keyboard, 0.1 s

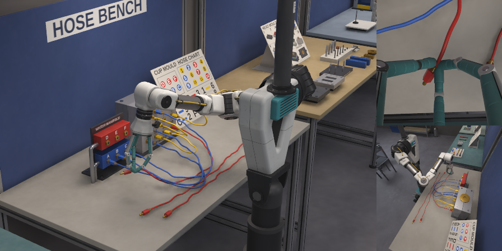R -193 1056 1991, -18 97 -15, 34 -8 -94, 0, tips 0 -11 197, 1 1 198, -4 2 195. Base. Camera 1159, 0 40 92, 100 0 0

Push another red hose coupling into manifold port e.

> d2 r6 w10 e4 z69 thumb 0 -3 2 index 3 2 3 middle -2 1 3
